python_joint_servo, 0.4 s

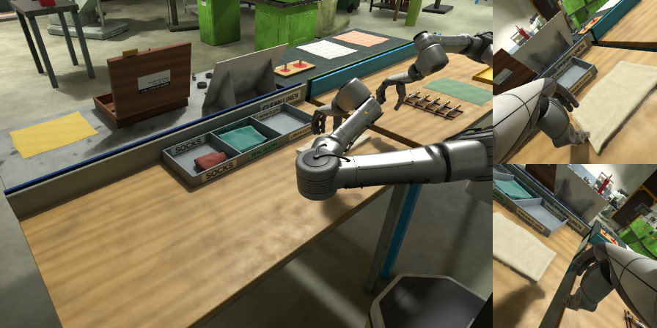R joints 77 64 -55 125 -116 90 -105, 531 -151 145, 2 0 -100, 100 1 2, 50, tips 13 18 134, 25 84 135, 7 84 136, -11 85 132. L joints 58 62 -52 136 51 -84 69, 576 169 113, 1 0 -100, -97 23 -1, 50, tips 13 -18 134, 25 -83 135, 6 -84 136, -12 -84 131. Torso joints 654. Base. Camera -64 1094 755, 62 -53 -58, -65 -76 -1
right.servo_j([1.342, 1.115, -0.965, 2.187, -2.032, 1.564, -1.832])
right.gripper.move(0.050)
right.move_thumb(0.013, 0.018, 0.134)
right.move_index(0.025, 0.084, 0.135)
right.move_middle(0.007, 0.084, 0.136)
right.move_ring(-0.011, 0.085, 0.132)
left.servo_j([1.018, 1.091, -0.916, 2.369, 0.894, -1.462, 1.199])
left.gripper.move(0.050)
left.move_thumb(0.013, -0.018, 0.134)
left.move_index(0.025, -0.083, 0.135)
left.move_middle(0.006, -0.084, 0.136)
left.move_ring(-0.012, -0.084, 0.131)
torso.move(0.654)
base.move(0.000, 0.000, 0.000)

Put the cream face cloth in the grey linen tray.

right.move_thumb(0.013, 0.017, 0.134)
right.move_middle(0.007, 0.083, 0.136)
left.servo_j([1.031, 1.073, -0.915, 2.322, 0.944, -1.374, 1.048])
left.gripper.move(0.055)
left.move_thumb(0.013, -0.015, 0.134)
left.move_index(0.025, -0.086, 0.136)
left.move_middle(0.006, -0.087, 0.136)
left.move_ring(-0.012, -0.087, 0.131)
